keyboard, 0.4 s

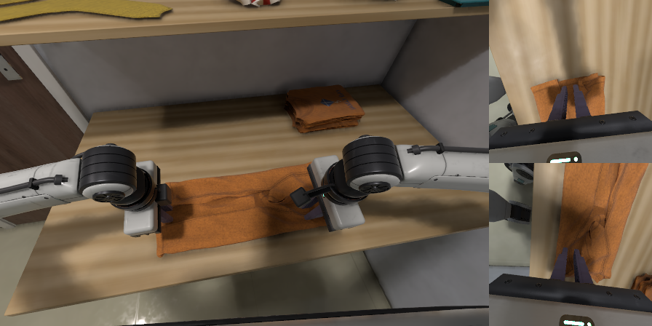R 157 472 226, -4 98 21, -19 -21 96, 16. L -191 479 220, -4 97 22, -18 -23 96, 16. Base. Head -3 52. Camera 1293, 0 78 62, 100 0 0

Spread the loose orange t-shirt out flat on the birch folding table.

R> d10 r22 s5 k6 l1 L> a4 r21 s7 k6 l1
